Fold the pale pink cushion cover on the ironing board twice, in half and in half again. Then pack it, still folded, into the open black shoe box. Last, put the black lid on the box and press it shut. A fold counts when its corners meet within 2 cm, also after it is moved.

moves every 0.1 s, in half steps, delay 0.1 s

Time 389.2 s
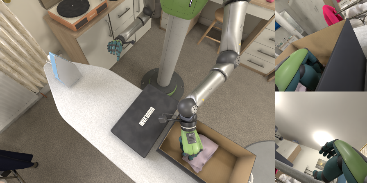C562 R468664404497514401500401486052t515514624i521580625m504581625r487580622l472583609e520670517 L552672268504596474485526595000t522456581i517452625m507456575r490460566l478461560e607633366

L500502500
hold
hold
hold
L500502500
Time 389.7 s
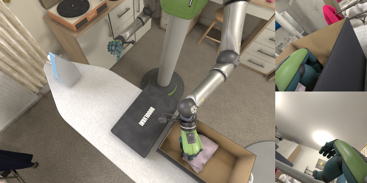C562 R468664404497514401500401486052t515514624i521580625m504581625r487580622l472583609e520670517 L552672268504596474485526595000t522456581i517452625m507456575r490460566l478461560e607633366

L502504499
hold
L500502500
L500504500
hold
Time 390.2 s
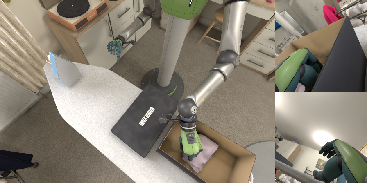C562 R468664404497514401500401486052t515514624i521580625m504581625r487580622l472583609e520670517 L552673268504596474485526595000t522456581i517452624m507456575r490460566l478461560e607634366

hold
L499502498i500499500
L498504496
L499504494
L498502492
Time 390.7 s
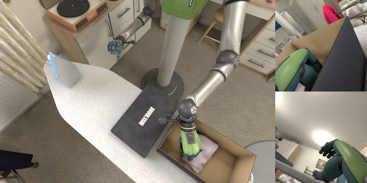C562 R468664404497514401500401486052t515514624i521580625m504581625r487580622l472583609e520670517 L552673268505596474485526595000t522456581i518454624m507456575r490460566l478461560e606633366

L495502491
L495504491
L497502495
L498502496
Li499496501
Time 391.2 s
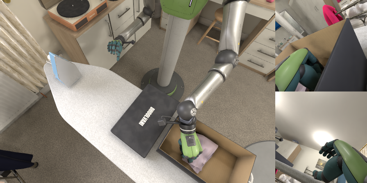C562 R468664404497514401500401486052t515514624i521580625m504581625r487580622l472583609e520670517 L551673266504596474485526595000t521456581i518455624m507456575r490460566l478461560e604632365

hold
hold
L500496500i499495502
L500490500503500501500
L501482502505504502500
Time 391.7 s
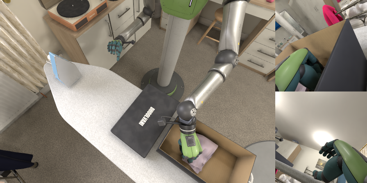C562 R468664404497514401500401486052t515514624i521580625m504581625r487580622l472583609e520670517 L551673266504596474485526595000t521456581i517453624m507456575r490460566l478461560e604632365

L500474509513508502500i500499500
L503472519520512503500i500501500
L504470525524514503500
L506470528528516501500
L504474528526516502500
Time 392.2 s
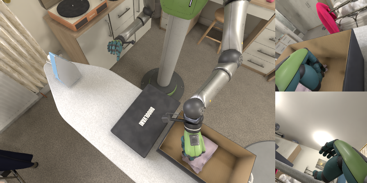C562 R468664404497514401500401486052t515514624i521580625m504581625r487580622l472583609e520670517 L551668269501599485491515598000t522456581i517453624m507456575r490460566l478461560e607630363

L503484519517512502500
hold
L500498500502500499500
L500500500
hold
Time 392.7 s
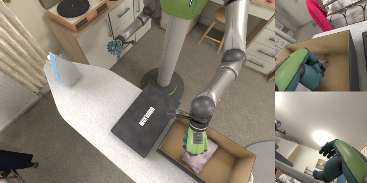C562 R468664404497514401500401486052t515514624i521580625m504581625r487580622l472583609e520670517 L552663274500600500500500600000t522456581i517452625m507456575r490460566l478461560e609628362

L501496502
L501474506496500500500
L505448513491500500500
L510426522490496499500
L512416530488492499500
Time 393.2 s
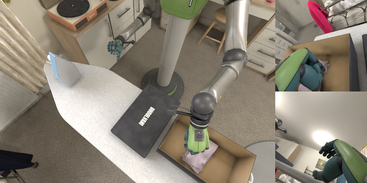C562 R468664404497514401500401486052t515514624i521580625m504581625r487580622l472583609e520670517 L552657276500600497500503600000t522456581i517452625m507456575r490460566l478461560e611628362

L512420535488486499500
L515428537491480500500e515490494
L514442534495480498500
L510456527495484498500
L504474516
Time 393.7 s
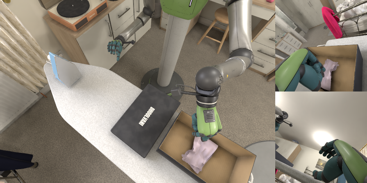C562 R468664404497514401500401486052t515514624i521580625m504581625r487580622l472583609e520670517 L555639283501599488488512599000t522456581i517452625m507456575r490460566l478461560e616626361

hold
hold
hold
L500500500
Lt499500507i499491502m499500503r500500501
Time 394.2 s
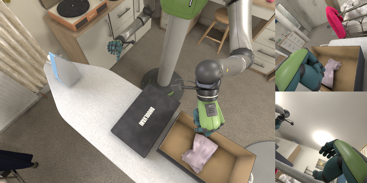C562 R468664404497514401500401486052t515514624i521580625m504581625r487580622l472583609e520670517 L556634286502599486483514598000t522456581i517452625m507456575r490460566l478461560e616625361

Lt497509529i499473505m499497520r500502513l500502505
L500500500500498500500t495533542i502455502m498476542r499489539l500499526
Lt495551534i504457499m498452544r498453553l497475546
Lt497545516m499442529r498435540l493445540
Lt499528500i503481495r499452517l492440517
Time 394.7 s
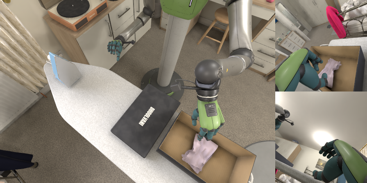C562 R468664404497514401500401486052t515514624i521580625m504581625r487580622l472583609e520670517 L556634286502599486483514598025t518473617i517420629m504446607r489458594l479464577e616625361

Lt499511497m500480500r500478500l498462498
Li501493498m500494499r500489498l502487495
L499500503498502501500t499496501i500499500m500502500r500498498l502509503
L497500520490512503500t500489501i500506500m500509500r500506499l501507503
L493502538481522503500t500485501i500511500m500512500r500511500l500506503
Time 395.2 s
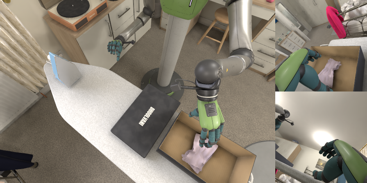C562 R468664404497514401500401486052t515514624i521580625m504581625r487580622l472583609e520670517 L556634286502599486483514598096t515510623i521397625m504395625r488396622l473404606e616626361

L490504549477526503500t500487500i500511500m500511500r500512500l500507501
L488504550475528504500t500489500i500510500m500512500r500512500l500506501
L489504551476528506500t500488500i500512500m500512500r500512500l500504500
L490504549478526505500t500494500i500511500m500512500r500511500l500503500
L489504547478526505500t500496500i500504500m500505500r500505500l500503500
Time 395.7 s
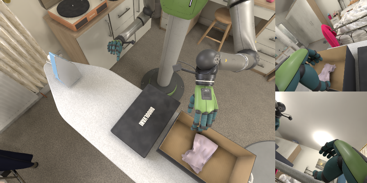C562 R468664404497514401500401486052t515514624i521580625m504581625r487580622l472583609e520670517 L553634297492594467505534594062t515490624i521414626m504414625r488415622l473415610e630634368

L489504547478528505500t500497500i500504500m500505500r500503500l500504500e560510527
L491504546476528506500t500499500i500501500m500501500e561506529
L490504544476526506500t501494499i500505499m500502499
L491506543478526505500t501500500i500501500m500501500
L492506541478528505500t500495500i500504500m500503500
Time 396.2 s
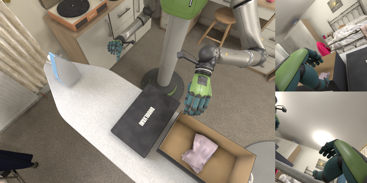C562 R468664404497514401500401486052t515514624i521580625m504581625r487580622l472583609e520670517 L550635309478584451525554580048t515485624i521422625m504421625r488421622l473420609e645637376

L492508541476528506500t500501500i500499500m500501500
L492510541476528506500
L492514545478526510500
L490518549479524516500
L489522551480524518500
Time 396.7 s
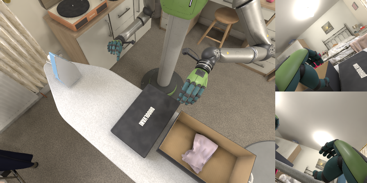C562 R468664404497514401500401486052t515514624i521580625m504581625r487580622l472583609e520670517 L547637320459570442539571558046t515484624i521422625m504423625r488421622l473420609e658639385

L489526551481524519500
L491528550482524521500
L490532549480524522500
L491532543479524520500
L495534537481522519500
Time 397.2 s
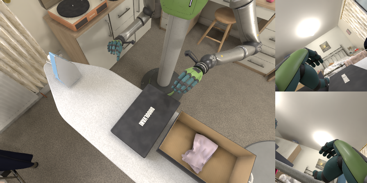C562 R468664404497514401500401486052t515514624i521580625m504581625r487580622l472583609e520670517 L543643335435550443535587535047t515484624i521422625m504422625r488421622l473420609e658654408

L496536531481522519500e394572628
L495538532480522518500e395552600
L490548533487514514500e426526569
L489560533492506511500e456512549
L488562525495502507500e473506530
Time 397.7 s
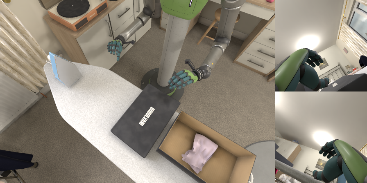C562 R468664404497514401500401486052t515514624i521580625m504581625r487580622l472583609e520670517 L541652344419531450526595516047t515484624i521422625m504422625r488421622l473420609e635670438

L491552514e483504514
L494530506499500503500e491502505
L498510501
hold
hold
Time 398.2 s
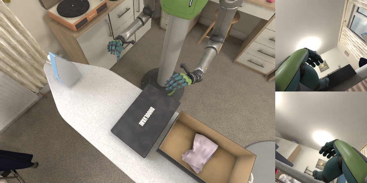C562 R468664404497514401500401486052t515514624i521580625m504581625r487580622l472583609e520670517 L539664349417524450521597513047t515484624i521422625m504422625r488421622l473420609e630671443

hold
hold
L493506492e501500486
L487514484e502500474
L483514477
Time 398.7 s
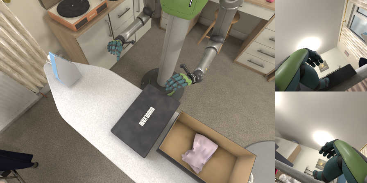C562 R468664404497514401500401486052t515514624i521580625m504581625r487580622l472583609e520670517 L538664348417524450521597513047t515484624i521422625m504422625r488421622l473420609e631671441

L482508475
L483502477
L488500482
L493500490
L497502495
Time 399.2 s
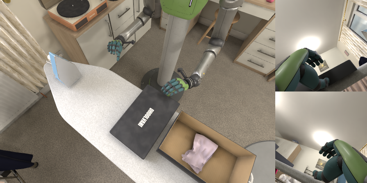C562 R468664404497514401500401486052t515514624i521580625m504581625r487580622l472583609e520670517 L534666342417524450521597513047t515484624i521422625m504422625r488421622l473420609e628671435

L500514500
L500524500
L500528500
L500526500t500498500i500502500m500502500r500503500l500501500
L499516498t500496500i500505500m500504500r500505500l500503500
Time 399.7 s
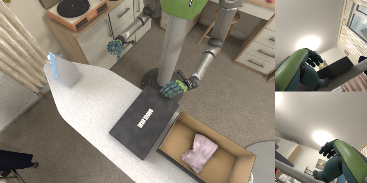C562 R468664404497514401500401486052t515514624i521580625m504581625r487580622l472583609e520670517 L534670342417524450521597513047t515484624i521422625m504422625r488421622l473420609e626672434

L499506498t500496500m500504500r500505500l500504500
Lt499496500i500505500m500504500r500505500l500504500
Lt499497500i500504500m500504500r500505500l500504500
Lt500497500i500504500m500504500r500505500l500504500
Lt500497500i501500500m500504500r500505500l500504500
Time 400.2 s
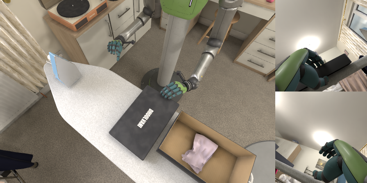C562 R468664404497514401500401486052t515514624i521580625m504581625r487580622l472583609e520670517 L534672342417524450521597513036t515479624i521428625m504428625r488428622l473425609e625672434

Lt500497500i500499500m500504500r500505500l500504500
Lt500496500i500499500m500499500r499500500l500505500
Lr500499500l500505500
Lt500496500l500505500
Li500503499m500503499r500502499l500501500
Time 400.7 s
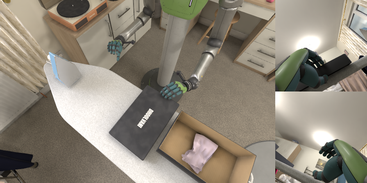C562 R468664404497514401500401486052t515514624i521580625m504581625r487580622l472583609e520670517 L534672342417524450521597513032t515475624i521428625m504429625r487430622l472432610e625672434

Lt501488497i500508499m500505499r500503499
Lt502480494i500512498m500507499r500504499
Lt502481494i500511498
Lt501482494i500512497m500508498l500502499
Lt501482494
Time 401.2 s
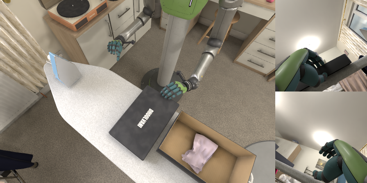C562 R468664404497514401500401486052t515514624i521580625m504581625r487580622l472583609e520670517 L534672342417524450521597513024t516470623i521431625m504431625r487432622l472433610e625672434

Lt501481494i499512497m500508498
hold
hold
hold
L500484500e521496489
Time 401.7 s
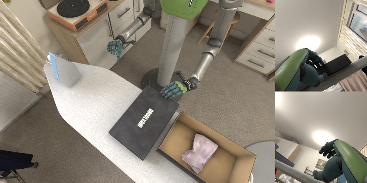C562 R468664404497514401500401486052t515514624i521580625m504581625r487580622l472583609e520670517 L534672342417524451521597513023t516470624i521432625m504432625r487432621l472435609e625672434

L501468502e534494484
L502458504t502479492i500512497m500508497
L500462504
L499466503
L501472502
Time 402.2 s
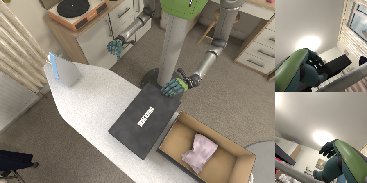C562 R468664404497514401500401486052t515514624i521580625m504581625r487580622l472583609e520670517 L534665342417525450521597513023t516470624i521433625m504433625r487433621l472435609e631671432

L501482502
hold
hold
hold
Le509498491
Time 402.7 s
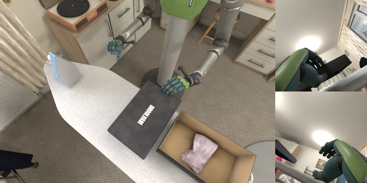C562 R468664404497514401500401486052t515514624i521580625m504581625r487580622l472583609e520670517 L534661342417525450521597513023t516471624i521433625m503433625r487433621l472435609e633670432

L500500500498502501500e524492478
Le531488470
Le533486469
L498500501e533486469
Le530484468
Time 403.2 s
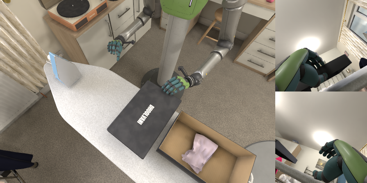C562 R468664404497514401500401486052t515514624i521580625m504581625r487580622l472583609e520670517 L534661342416524451521597512023t516471624i521433625m503433625r487433621l472435609e639668426

Le528484467
L498500501e526482468
Le525482466
Le524480464
Le524478464
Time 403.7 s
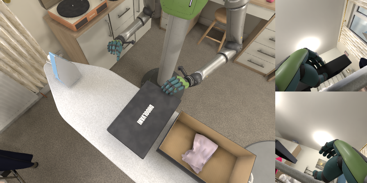C562 R468664404497514401500401486052t515514624i521580625m504581625r487580622l472583609e520670517 L534661342417524450521597512023t516471624i521433625m503433625r487433621l472435609e646663417

L498500501501502502500e523476463
Lt501478493m501508498e519474460
L498500501e520472457
Le518470458
Le516468455
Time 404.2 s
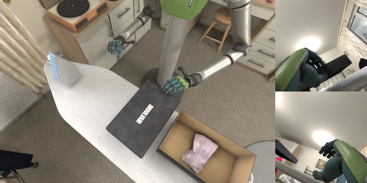C562 R468664404497514401500401486052t515514624i521580625m504581625r487580622l472583609e520670517 L534661342416524451521597512023t516471624i521433625m504433625r487433621l472435609e652657406

L499500503e514466454
Le511464453
L498500501e509462450
Le505460450
Le501460452
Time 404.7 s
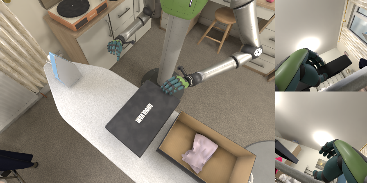C562 R468664404497514401500401486052t515514624i521580625m504581625r487580622l472583609e520670517 L534661342416524450520597512023t515471624i521433625m504433626r487433621l472435609e655648394

L498500501502502499500e499460453
L498500501e496460454
L501482502500500500500e502462465
L501452502e512468480
L499422503e522470490
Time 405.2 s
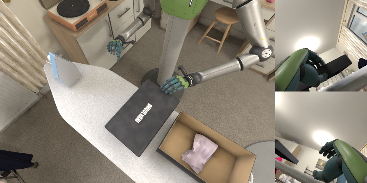C562 R468664404497514401500401486052t515514624i521580625m504581625r487580622l472583609e520670517 L534660342416525451521597513023t515471624i521433625m504433626r487433621l472435609e655637382

L498402501t502477492i499510498r500501500e526466493
L498406501500494500500e520476496
L496418502500484500500e509492500
L495436498498476501500e494512506
L493452495498470501500e480526506
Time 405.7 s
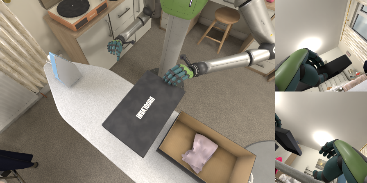C562 R468664404497514401500401486052t515514624i521580625m504581625r487580622l472583609e520670517 L534639342419525448521597514023t516471624i520433626m504433626r487433621l472435609e660631380

L491468491497468499500
L491476487497466499500
L490482485497466499500
L491488482500466500500
L490492481500466500500
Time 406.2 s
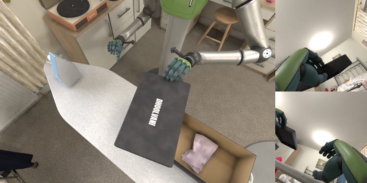C562 R468664404497514401500401486052t515514624i521580625m504581625r487580622l472583609e520670517 L532628338439525425516597519023t516471624i520433626m504433626r487433621l472435609e651639381

L488494477497466499500
L487496475497466499500
L488498473499466498500
L488498470500468500500
L489500467498468501500
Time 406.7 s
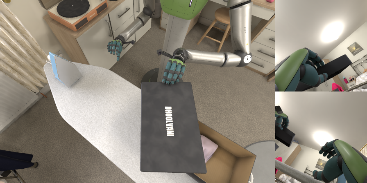C562 R468664404497514401500401486052t515514624i521580625m504581625r487580622l472583609e520670517 L530627331466525409511597523023t516470624i520433626m504433626r487433621l472435609e635649383

L489500463497466499500
L489502458499466498500e429508495
L490502453499466498500
L491504450499468498500
L490504448500468500500
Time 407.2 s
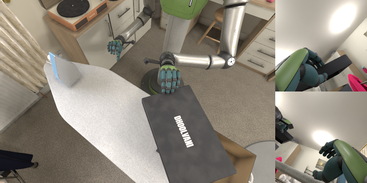C562 R468664404497514401500401486052t515514624i521580625m504581625r487580622l472583609e520670517 L528627321496524403504597524023t516470624i520433626m504433626r487433621l472435609e616652383

L491504446500466500500
L496504446499466498500
L498506442499468498500
L499506439500468500500e431470485
L498508437500468500500e426462485
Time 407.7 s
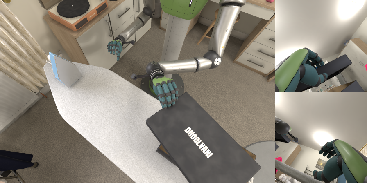C562 R468664404497514401500401486052t515514624i521580625m504581625r487580622l472583609e520670517 L527628308523523405498597523023t516470624i520433626m504433626r487433621l472435609e597650382

L500506436499468498500e423456487
L500508441499470498500e422450490
L501506459500478500500
L501502481
hold
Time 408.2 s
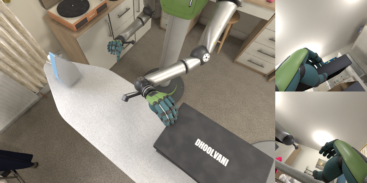C562 R468664404497514401499401486052t515514624i521580625m504581625r487580622l472583609e520670517 L528630291550522416492598521023t516470624i520433626m504433626r487433621l472435609e578638379

hold
L501502502501500497500
L508508502503498496500i500511497m500509497
L515516503503498494500
L513526502
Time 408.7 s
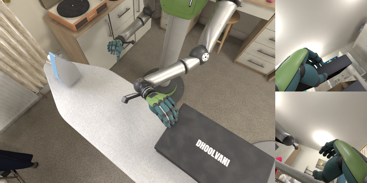C562 R468664404497514401500401486052t515514624i521580625m504581625r487580622l472583609e520670517 L529630291551522417492597521023t516470624i520433626m504433626r487433621l472435609e578638379

L504530500501498497500
L492522498504498491500
L486512499505498484500
L488516499502500487500t502477491m501509496r500500501
L495524498
